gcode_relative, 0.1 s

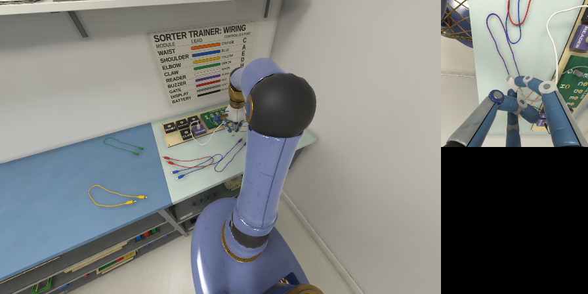R 438 -159 168, 6 0 -100, 92 -39 6, 21, tips 0 27 100, 13 1 144, -15 3 146. Base. Camera 9 118 654, 57 -28 -77, -44 -90 0

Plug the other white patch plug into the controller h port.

G91 G1 X-0.3 Y-22.6 Z-1.7 A-1.1 B-3.1 C1.3 S6.1
